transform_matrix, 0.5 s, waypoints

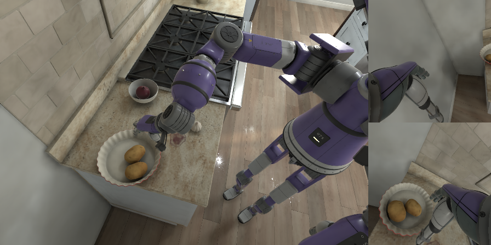R 580 -294 181, 0 0 -100, 48 -88 0, 96, tips 15 -11 123, 21 104 125, 4 104 126, -13 105 122. L 490 150 405, 0 0 -100, -100 0 0, 96, tips 15 12 123, 21 -106 124, 4 -106 125, -13 -107 122. Camera 678 55 801, -32 -47 -82, -86 50 5
right matrix: 0.876 0.482 0.001 0.580 0.482 -0.876 -0.005 -0.294 -0.001 0.005 -1.000 0.181; gripper: 0.096; thumb: 0.015 -0.011 0.123; index: 0.021 0.104 0.125; middle: 0.004 0.104 0.126; ring: -0.013 0.105 0.122
left matrix: 0.000 -1.000 0.004 0.490 -1.000 0.000 0.000 0.150 0.000 -0.004 -1.000 0.405; gripper: 0.096; thumb: 0.015 0.012 0.123; index: 0.021 -0.106 0.124; middle: 0.004 -0.106 0.125; ring: -0.013 -0.107 0.122

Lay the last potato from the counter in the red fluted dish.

done
